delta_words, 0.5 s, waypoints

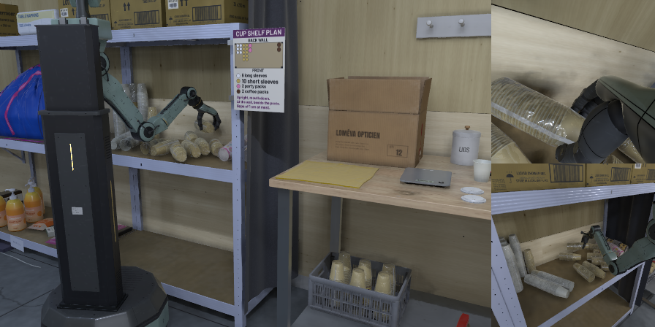R -223 371 2505, -6 95 30, 90 -8 43, 56, tips 20 17 149, 27 94 150, 5 91 150, -16 87 145. Base. Camera 1326, 0 23 97, 100 1 0

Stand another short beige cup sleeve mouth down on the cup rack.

R left 69 up 43 away 55 tipaway 3 ccw 29 tipright 15 close 15t500542489i500475495m501487497r500496499 B500500500
